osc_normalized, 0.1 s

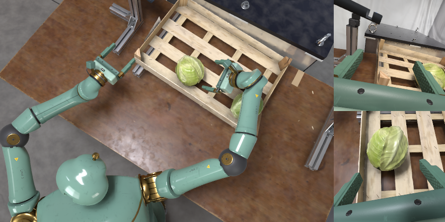R 585 -559 927, 56 45 -69, 75 -64 19, 110. L 733 -221 983, 61 -79 -1, -79 -61 0, 96. Camera 192 -272 1912, 28 -7 -96, -23 -97 0

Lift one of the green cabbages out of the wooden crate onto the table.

[0.025, -0.001, -0.040, 0.000, 0.000, 0.000, -1.00, 0.032, -0.042, -0.096, 0.000, 0.000, 0.000, -0.75]
